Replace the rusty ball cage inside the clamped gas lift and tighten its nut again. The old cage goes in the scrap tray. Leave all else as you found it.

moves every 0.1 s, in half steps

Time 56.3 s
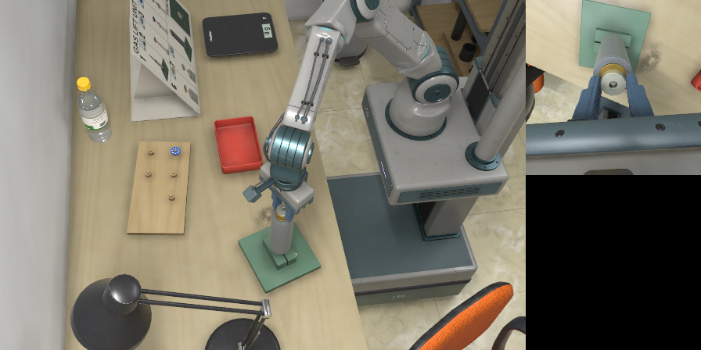C556 R517777415500600500433500574028e549701495

hold
hold
R498496499499502502514
R498496499499502502510
hold
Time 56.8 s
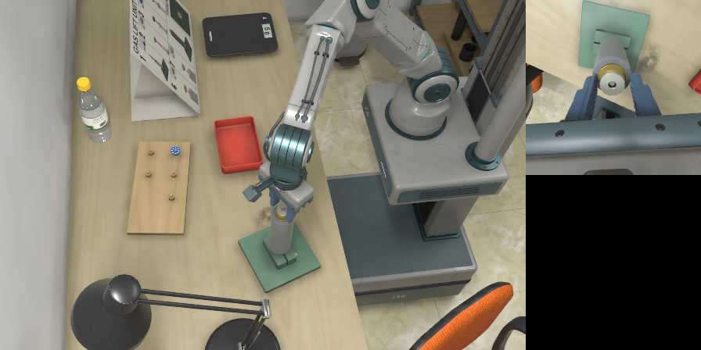C556 R517777415500600500433500574038e550701495

hold
R502500501500508500500
R502500501500546500500
R502500501500586500500
R500500500497608501500
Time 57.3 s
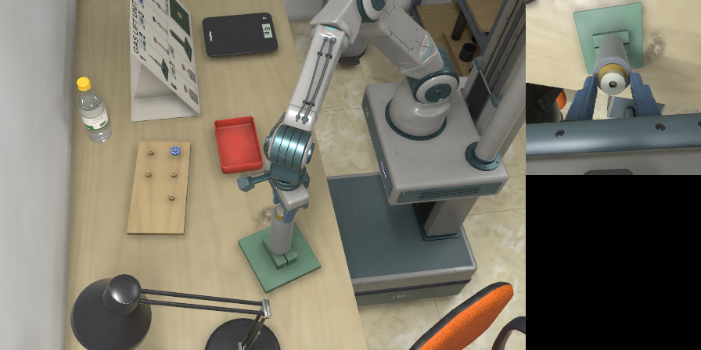C556 R517777415500600500469500595038e552700494

R500500500497612501500
R501500503499612502500
R500500500499612502500
R500500500499612502500
R500500500497612501500
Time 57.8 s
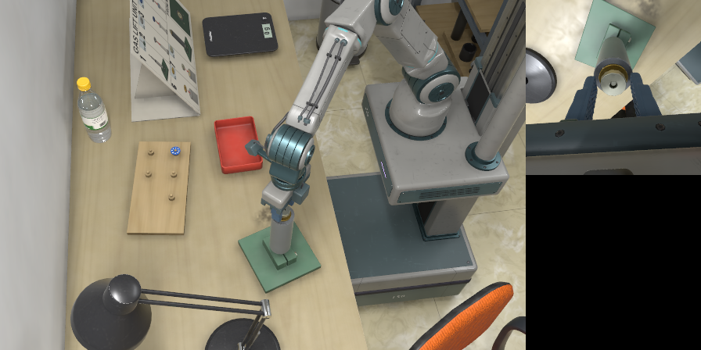C556 R517777415500600500565500576038e559695489

R500500500497612501500
R502500501499612502500
R500500500500612500500
R500500500500612500500
R499500502499612502500
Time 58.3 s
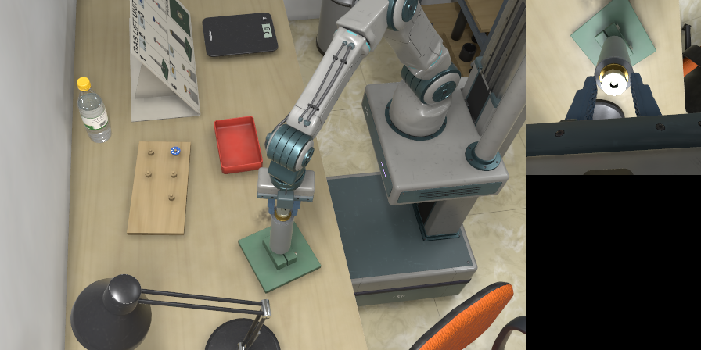C556 R517777415500600500599500483038e565693484

R502500501499612502500
R500500500497612501500
R498500499497612501500
R500500500499612502500
R502500501499612502500
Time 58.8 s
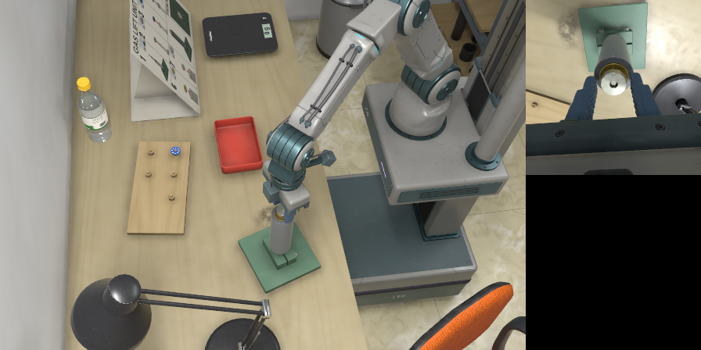C556 R517778415500600500536500407038e570692481

R502500501499612502500
R499500502500612500500
R500500500500614500500
R500500500499614502500
R500500500499612502500
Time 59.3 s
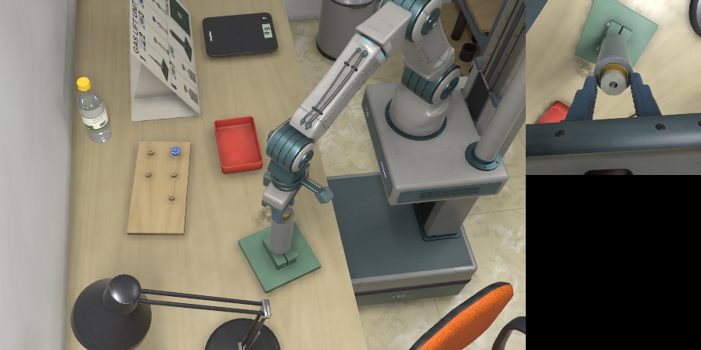C556 R517778415500600500439500421038e574692477

R500500500497612501500
R499500502499612502500
R501500503499612502500
R500500500499612502500
R500500500499604502500
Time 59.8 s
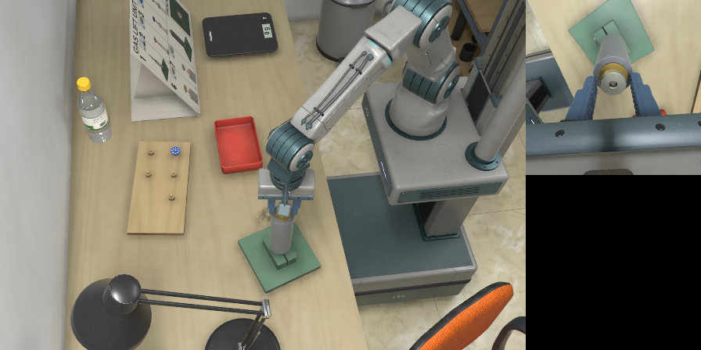C556 R517778415500600500401500511038e578692473

R500500500499566502500
R500500500500526500500
R500500500
R500500500500498500462
hold
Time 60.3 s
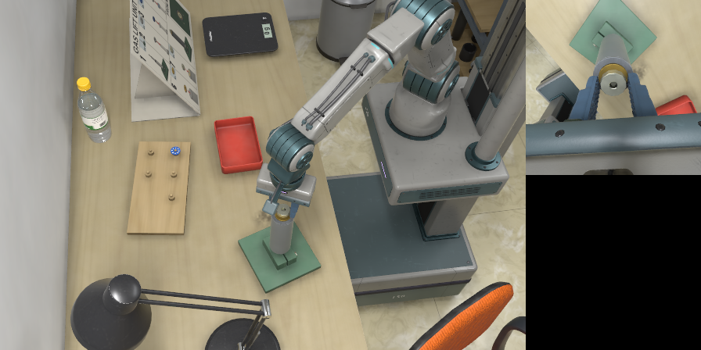C556 R517778415500600500405500531028e579692472

hold
R500500500500500500500
R500500500500492500500
R500500500500454500500
R500500500501414498500
